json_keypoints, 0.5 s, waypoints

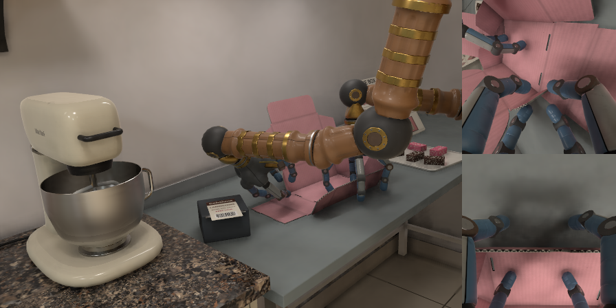R 422 -48 883, -3 0 -100, 77 63 -3, 132, tips 0 -75 179, 75 0 179, -1 76 179, -74 0 179. L 564 130 913, -7 -77 -64, -79 44 -44, 42, tips 0 32 179, 31 0 179, -1 -30 179, -32 0 179. Base. Camera -216 995 1351, 73 -63 -27, -67 -74 -8
{"right": {"points": [426.6, -48.4, 1002.7, 363.8, -96.2, 884.7, 481.2, 0.1, 880.9], "thumb": [0.0, -75.2, 179.1], "index": [74.7, -0.1, 178.8], "middle": [-0.7, 76.2, 178.6], "ring": [-74.3, -0.2, 178.7]}, "left": {"points": [572.0, 221.7, 989.6, 539.1, 143.4, 899.3, 588.2, 116.1, 926.6], "thumb": [0.0, 31.9, 179.4], "index": [31.5, -0.2, 178.5], "middle": [-1.1, -30.1, 178.6], "ring": [-32.2, -0.4, 179.3]}, "base": [0.0, 0.0, 0.000]}

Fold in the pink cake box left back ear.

{"right": {"points": [431.1, -49.3, 993.9, 362.3, -98.5, 878.0, 483.0, 2.2, 870.4], "thumb": [0.0, -75.0, 179.1], "index": [75.2, -0.1, 178.7], "middle": [-1.7, 81.2, 179.6], "ring": [-79.3, 5.8, 179.7]}, "left": {"points": [554.1, 195.2, 987.4, 537.9, 116.5, 892.5, 578.0, 85.8, 933.4], "index": [31.4, -0.3, 178.6], "middle": [2.0, -32.6, 179.7], "ring": [-32.3, -0.3, 179.2]}, "base": [0.3, -0.3, 0.000]}
